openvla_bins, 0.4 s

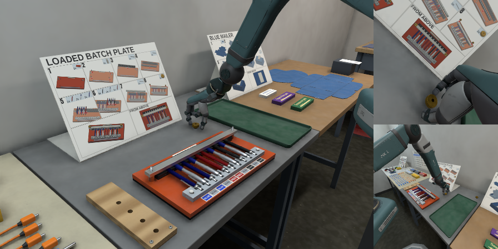R 33 -3 1057, -4 91 42, -76 -30 57, 21, tips 15 21 125, 16 72 125, 6 43 74. Base. Camera 460, 5 -90 -42

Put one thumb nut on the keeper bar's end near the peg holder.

128 128 128 128 128 128 23 128 135 128 128 121 128 128 128 128 128 128 128
